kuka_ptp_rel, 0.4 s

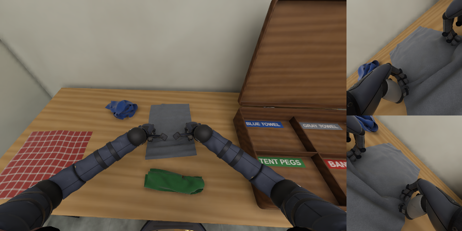R joints 25 24 -51 98 9 -67 46, 529 -84 14, 2 2 -100, 99 13 2, 12, tips 15 34 123, 23 61 125, 6 60 125, -10 40 65, -21 39 59. L joints 26 30 -54 101 9 -67 55, 520 115 13, 2 -3 -100, -100 5 -3, 5, tips 16 -40 121, 23 -59 123, 6 -59 123, -10 -40 62, -21 -39 56. Torso joints 764. Base. Head 0 50. Camera 127 0 671, 64 0 -77, 0 -100 0

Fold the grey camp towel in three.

R: PTP_REL {A1 0.19, A2 -0.14, A3 0.02, A4 -0.37, A5 0.12, A6 0.12, A7 -0.13}
R: GRIP(1.0)
R: SET_thumb({thumb_x 0.5, thumb_y 8.5, thumb_z -2.2})
R: SET_index({index_x 0.0, index_y -3.8, index_z -1.0})
R: SET_middle({middle_x 0.0, middle_y -4.3, middle_z -2.3})
R: SET_ring({ring_x 0.0, ring_y 1.0, ring_z -2.1})
R: SET_little({little_x 0.7, little_y 0.0, little_z -1.1})
L: PTP_REL {A1 0.19, A2 -0.15, A3 0.02, A4 -0.30, A5 0.14, A6 0.06, A7 -0.13}
L: GRIP(0.4)
L: SET_thumb({thumb_x 0.1, thumb_y -1.1, thumb_z 0.3})
L: SET_index({index_x 0.1, index_y 1.8, index_z 0.1})
L: SET_middle({middle_x 0.0, middle_y 1.4, middle_z 0.0})
L: SET_ring({ring_x 0.2, ring_y -0.8, ring_z -2.8})
L: SET_little({little_x -0.7, little_y -1.1, little_z -2.1})
